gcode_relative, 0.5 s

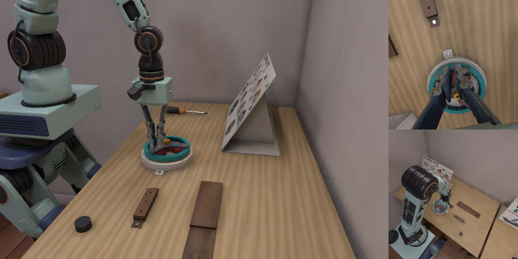R 354 -8 97, 0 0 -100, -100 -1 0, 8. Base. Camera 600 -701 466, -17 89 -42, 98 19 -1

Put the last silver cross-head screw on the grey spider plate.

G91 G1 X-9.2 Y91.3 Z2.8 A0.0 B0.0 C0.0 S5.4
